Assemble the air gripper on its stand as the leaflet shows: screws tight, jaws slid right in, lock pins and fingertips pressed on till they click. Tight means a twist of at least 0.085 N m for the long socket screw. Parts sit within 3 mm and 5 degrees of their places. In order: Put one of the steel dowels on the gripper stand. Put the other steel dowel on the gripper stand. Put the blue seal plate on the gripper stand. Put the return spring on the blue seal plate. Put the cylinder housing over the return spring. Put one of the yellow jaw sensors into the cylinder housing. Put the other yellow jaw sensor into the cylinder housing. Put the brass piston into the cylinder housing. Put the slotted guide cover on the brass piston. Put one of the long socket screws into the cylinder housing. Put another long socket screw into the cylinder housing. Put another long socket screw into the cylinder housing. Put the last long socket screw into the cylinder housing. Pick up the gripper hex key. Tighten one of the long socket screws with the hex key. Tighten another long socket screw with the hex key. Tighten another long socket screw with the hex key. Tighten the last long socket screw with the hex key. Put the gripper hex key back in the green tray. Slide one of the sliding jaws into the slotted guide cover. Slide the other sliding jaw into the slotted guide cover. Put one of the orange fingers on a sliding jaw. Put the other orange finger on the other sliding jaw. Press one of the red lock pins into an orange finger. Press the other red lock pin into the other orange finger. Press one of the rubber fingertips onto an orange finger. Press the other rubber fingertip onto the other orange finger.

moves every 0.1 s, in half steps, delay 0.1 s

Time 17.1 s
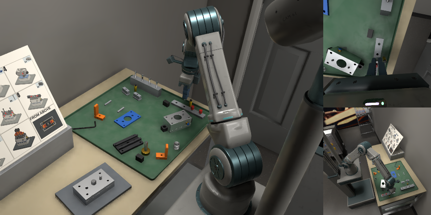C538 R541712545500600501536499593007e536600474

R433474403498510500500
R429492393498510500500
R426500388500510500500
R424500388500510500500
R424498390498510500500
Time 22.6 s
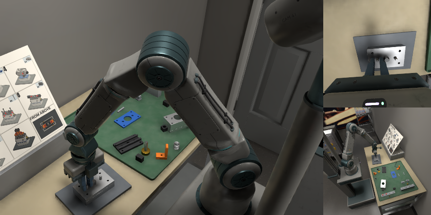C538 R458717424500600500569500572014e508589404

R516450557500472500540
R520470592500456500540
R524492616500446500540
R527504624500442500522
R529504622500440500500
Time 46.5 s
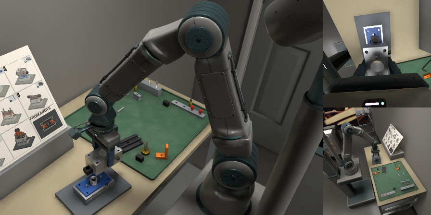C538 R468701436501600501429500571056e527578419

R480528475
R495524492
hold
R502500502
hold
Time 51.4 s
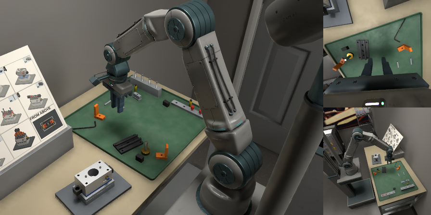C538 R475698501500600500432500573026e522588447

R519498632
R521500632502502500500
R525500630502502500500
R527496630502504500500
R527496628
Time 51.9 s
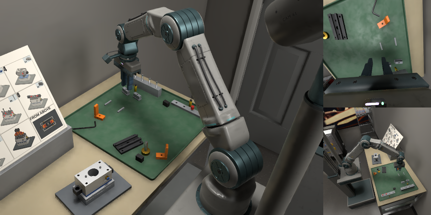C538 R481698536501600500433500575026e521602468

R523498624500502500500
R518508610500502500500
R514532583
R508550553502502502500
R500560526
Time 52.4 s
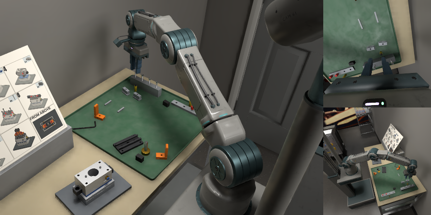C538 R487701567501600499435501576026e522627488

R497560508
R498548502
R500530500
R500514500
hold
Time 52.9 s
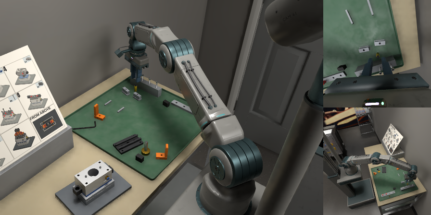C538 R487714570500600500436500577026e522635492

hold
R498512502
R496528504
R498538504
R500538502
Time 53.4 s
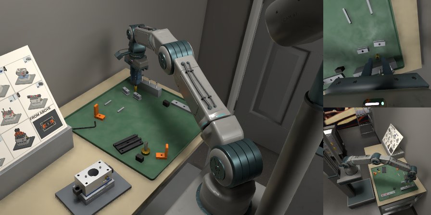C538 R487718571500600500436500577026e521638492

R500532500
R500526500
R500514500
hold
hold
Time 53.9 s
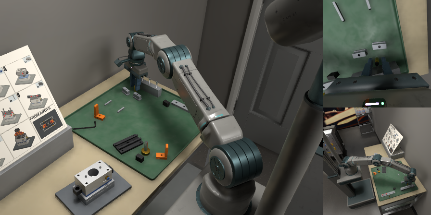C538 R487725571500600500436500577026e521642494

R500498500500500500474
hold
R500500500
hold
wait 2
R500480500
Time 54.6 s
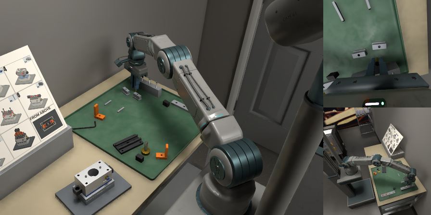C538 R487725571500600500436500577010e521642494

R500458500
R500422500
R500394500
R498382494
R495392480e496446474
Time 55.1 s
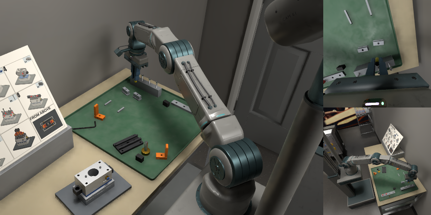C538 R486710571500600501436499577010e522635492

R490428449
R486466417500498498500
R485486397
R484494383500498500500
R483500376498496500500
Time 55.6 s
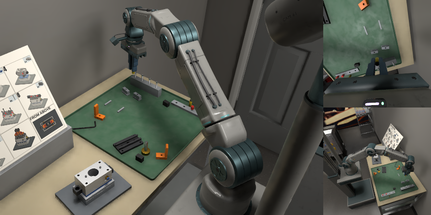C538 R484693555500600501435499576010e521612478

R483502372
R483502372498498500500
R485500371
R485498371498498500500
R483498372498496498500
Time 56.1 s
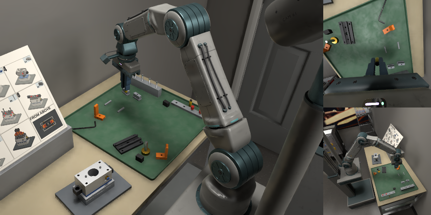C538 R479693520500600501433499575010e523592456

R481498376
R478498380500498500500
R476498382500498500500
R472500382500498500500
R468500379498496500500
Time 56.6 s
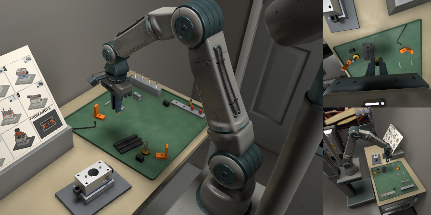C538 R474693487500600501432499573010e527582438

R469500377
R469500377500498500500
R469500377500498500500
R464498379498496500500
R460498381e487500459
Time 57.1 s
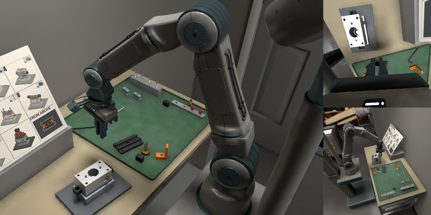C538 R465693453500600501430499571010e528579425

R458500383500498500500
R458504389500498500500
R464516409
R474534436498498500500
R487546463
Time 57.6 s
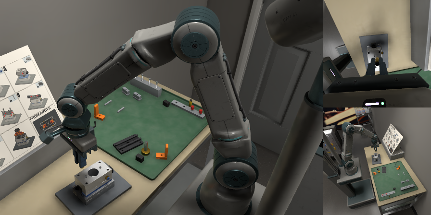C538 R455694423500600501428500570010e523580416

R495548484
R500542494
R502534498
R502522500
R502510502
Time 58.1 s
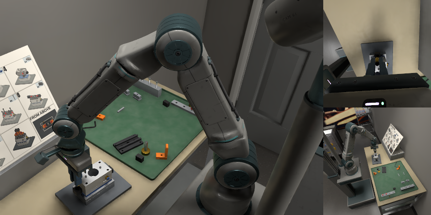C538 R453706418500600500428500569010e514584415

hold
hold
R500500500
R498502500
R496504500
R498506500502500502500
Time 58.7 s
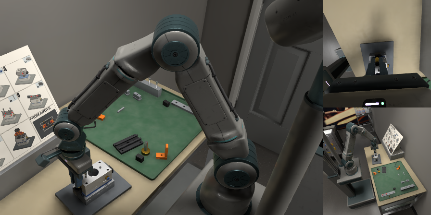C538 R453707418500600500428500569010e513585415

R500508500
R500510500500500500500
R498510500
R500510500
R502510500
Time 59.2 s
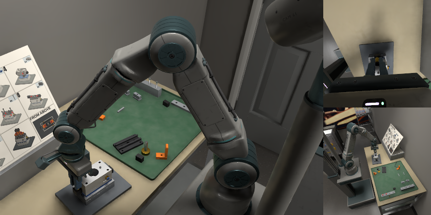C538 R452710418500600501428499569010e512586415

R500512500
R500510500
R500508500
R500508500
R500508500
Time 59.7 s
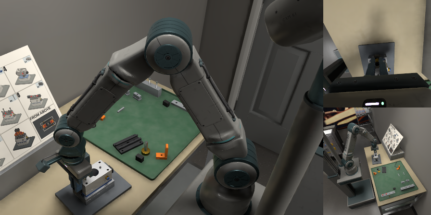C538 R453713418500600501428499569010e510587416

R500500500
hold
hold
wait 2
R500500500500500500514
R500500500500500500508
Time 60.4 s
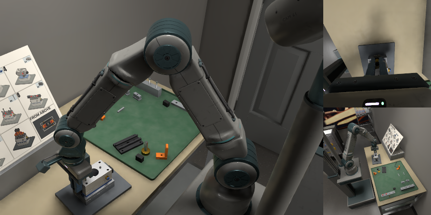C538 R452713418500600501428499569010e510587416

hold
R500488500
R500470502
R502448502
R504430506500500500515
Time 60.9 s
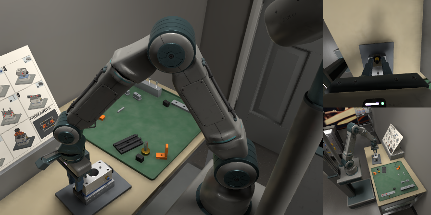C538 R452709418500600501428499569018e512586415

R526438534500504500508
R555462572500508500500
R573484597500510498500
R579496604500510498500
R581500606500510500500
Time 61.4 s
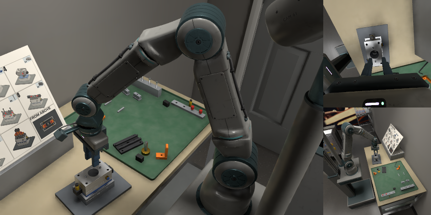C538 R465697434500600501432499573026e526579419

R581500608500510500500
R581500606500510500500
R579502604500510500500
R579504606500510498500
R578502610500510498500
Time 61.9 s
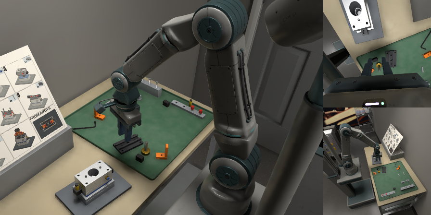C538 R487698463500600500439499579026e536576426

R579502608500510500500
R579502606502512500500
R579500606502512498500
R577500608500510498500
R577500606500510500500e498516550
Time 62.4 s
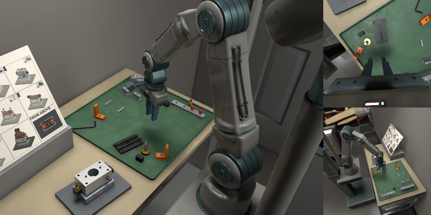C538 R508698493500600500448500585026e540578436

R575498604500510500500
R575498602500510500500
R577500604502510500500
R577500606502510500500
R577498606500510500500
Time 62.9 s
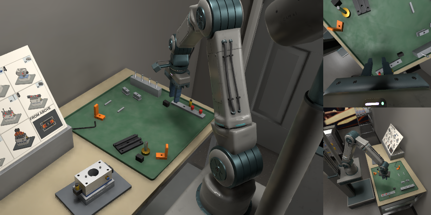C538 R529698521500600500456500590026e541583452

R577500606500510500500
R575502602502510498500
R560516582502508498500
R542538559500506500500
R522556534
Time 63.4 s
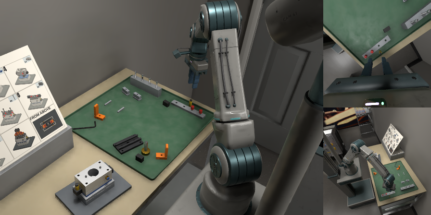C538 R547700547500600500464501593026e546594471

R509562513502502500500e494530530
R502552500
R498538498
R500524500
hold
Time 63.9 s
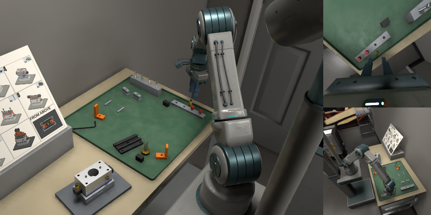C538 R549714550500600500465500594026e545602479

hold
R500514500
R500532500
R500540500
R500536502
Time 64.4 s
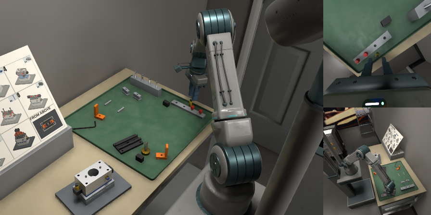C538 R549719550500600500465500594026e545604481

R500532500
R500526500
R500514500
hold
hold
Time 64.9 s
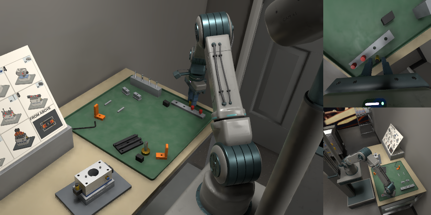C538 R550725550500600500465500594026e545608484

R500500500500500500474
hold
hold
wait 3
R498482500
R498458500
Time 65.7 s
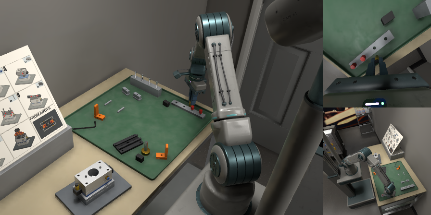C538 R550725550500600500465500594010e545608484

R498422500
R498394500
R494384494500498500500e500450450
R487394481e496452446
R464430447498494500500
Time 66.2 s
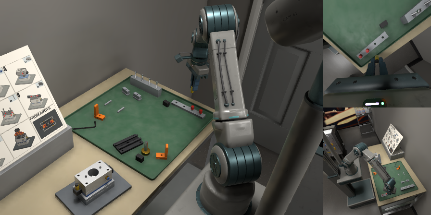C538 R549703550500600500464500593010e546598475

R440468414498490500500
R429488397500488500500
R427496393500486500500
R427498395498486500500
R427498397498488500500
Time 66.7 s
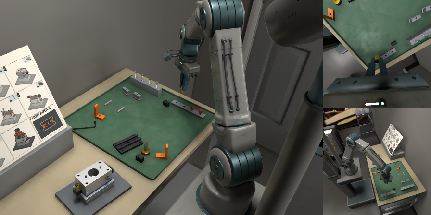C538 R534693527500600501456499590010e543584455

R427498397500488500500
R429500397500488500500
R429500397498488500500
R427500397498488500500
R427500395498488500500
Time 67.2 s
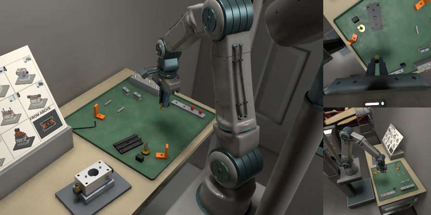C538 R514693499500600500446500584010e543577438

R427498393498486500500
R427498393500486500500
R425500392500488502500
R425504394498488502500
R425504398498488500500
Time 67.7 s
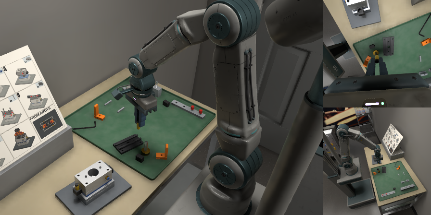C538 R494693470500600501436500577010e543575427

R429504399500488500500
R435504403500490500500
R451520426498492500500
R469538454498494502500
R486548477
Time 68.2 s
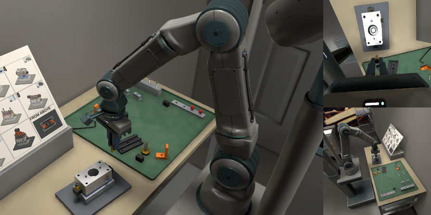C538 R476695444501600500429500570010e536576422

R499546492e464512503
R502540498500500500500e468512504
R500530500
R502516500
hold
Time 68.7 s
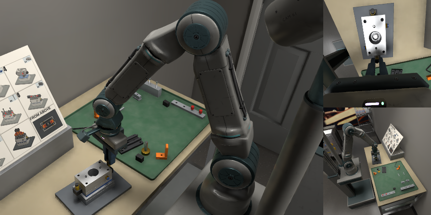C538 R475707441500600500428500569010e527579424

R500500500
hold
hold
hold
hold
R500504502
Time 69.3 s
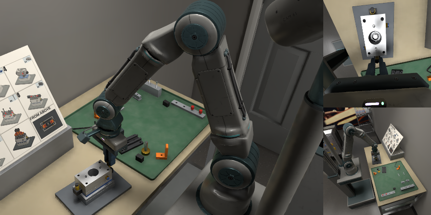C538 R475707441500600500428500569010e526579424

R500508502
R500510502
R500510500
R500510500
R500510500
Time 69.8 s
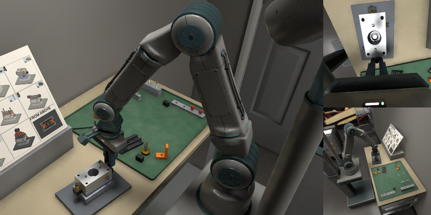C538 R475710441500600500428500569010e525580425

R502510500
R502508500
R500508500
R498510500
R500510500
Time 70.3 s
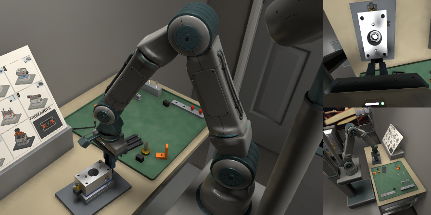C538 R475712441500600500428500569010e523581426

R500506500
R500500500
hold
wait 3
R500500500500500500514
R500500500500500500508
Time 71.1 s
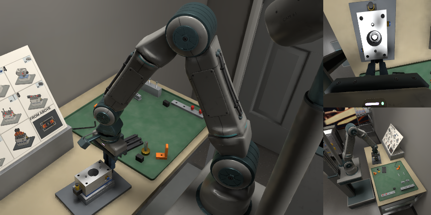C538 R475713441500600500428500569010e522581426

hold
hold
R500496500
R500482500
R502464500
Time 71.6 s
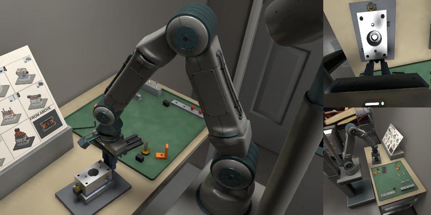C538 R474712441500600500428500569018e522581426

R504442504500504500500
R509430513500510500508
R529446538500532500500
R548470562500554500500
R557490572500564500500
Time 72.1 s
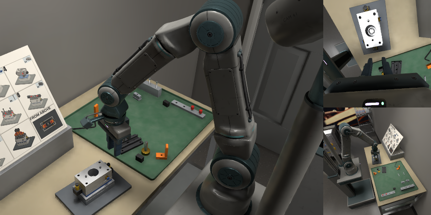C538 R479698447500600500441500581026e534576423

R559498572500566500500
R557500572500566500500
R555500570500566500500
R557504568500564498500
R556510564500558498500
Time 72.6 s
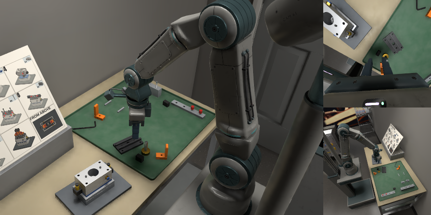C538 R494697466499600500499500600026e540575425

R541532549500544500500
R526550532500528500500
R511550515500514500500
R504536504
R500518498
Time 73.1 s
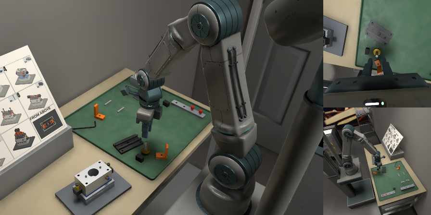C538 R502707476500600499529501596026e535578433

hold
hold
hold
R502512498
R502524498
R502530498
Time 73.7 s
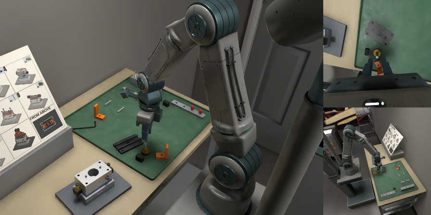C538 R502710475499600500529500596026e533579435

R502530498
R500530498
R498526500
R500522500500502498500
R500518500
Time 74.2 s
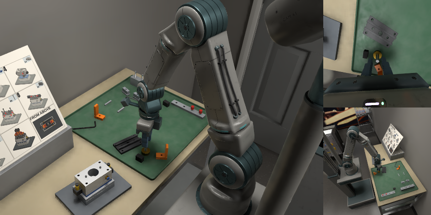C538 R503718475500600500529501596026e528582440

R500510500500500500500
hold
hold
R500500500500500500474
hold
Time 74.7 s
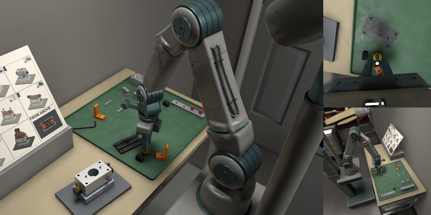C538 R503720475500600500529500596026e526583441

hold
hold
hold
hold
R498480498
R498456498
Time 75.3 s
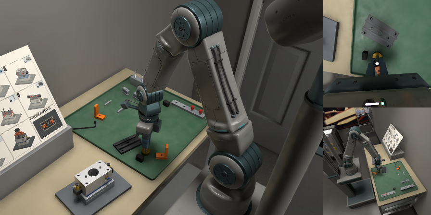C538 R503720475500600499529500596011e526583441

R500424498
R500400500
R496386496
R489390485500504500500
R463422457500514500500
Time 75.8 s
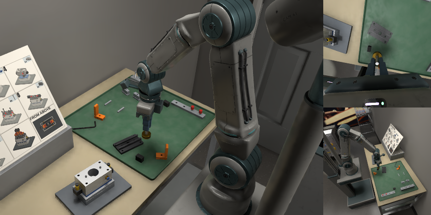C538 R502696474500600500530500595011e541575428

R437460427500522500500
R420486412500526500500
R416496406498526500500
R416498406498526500500
R416498406500528500500
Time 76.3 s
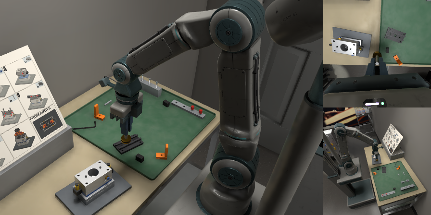C538 R484687453500600500549500587011e544573420

R420500406500528502500
R428502411498526502500
R443518432498520502500
R459534453500514500500
R478536476500508500500
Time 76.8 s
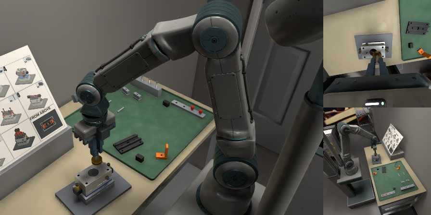C538 R465690431500600500567500574011e534576416

R493528491
R502516500
hold
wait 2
R500500500
R500504502
